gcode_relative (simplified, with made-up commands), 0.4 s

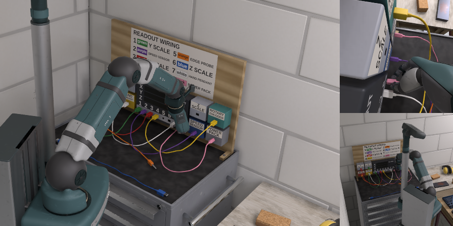R 310 628 78, -22 71 -67, 48 -52 -71, 0, tips 13 40 124, 21 61 126, 5 40 64. Base. Camera 471 -1155 1118, -10 87 -48, 99 15 6

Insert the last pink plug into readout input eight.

G91 G1 X0.0 Y0.0 Z0.0 A0.0 B0.0 C0.0 S7.8
M100 (thumb) 0.4 -23.0 3.8
M100 (index) 1.1 21.0 4.9
